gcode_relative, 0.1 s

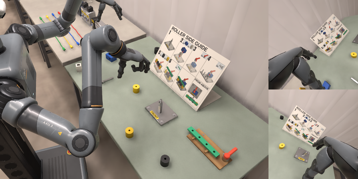R 545 -155 305, 0 0 -100, 99 10 0, 95, tips 17 -8 124, 29 103 124, 6 104 125, -13 40 66. L 543 270 338, 0 0 -100, -100 0 0, 96, tips 17 13 122, 29 -106 123, 6 -107 125, -18 -107 121. Base. Camera 348 -838 892, 21 69 -70, 96 -29 0

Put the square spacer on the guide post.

T1 G91 G1 X-9.6 Y20.3 Z-9.9 A0.1 B-0.1 C3.4 S84.6
T1 M100 (index) -0.1 -1.9 0.9
T1 M100 (middle) 0.0 -1.0 0.3
